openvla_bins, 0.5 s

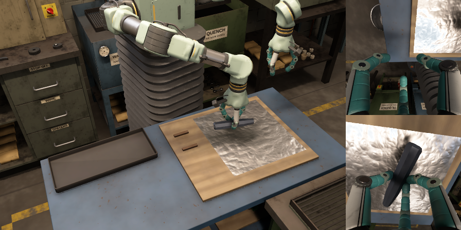R 226 21 1283, 1 77 64, 2 -64 77, 20, tips 0 -31 146, 12 8 142, -3 8 143. L 413 -187 1348, 3 77 64, -61 53 -60, 64, tips 0 40 146, 35 -20 147, -34 -20 147. Camera 921, -4 -77 -64

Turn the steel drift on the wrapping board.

149 125 135 127 85 93 9 128 128 128 128 128 128 128 128 128 128 128 128 128 128 128 115 128 128 128 128 128 128 128 128 128
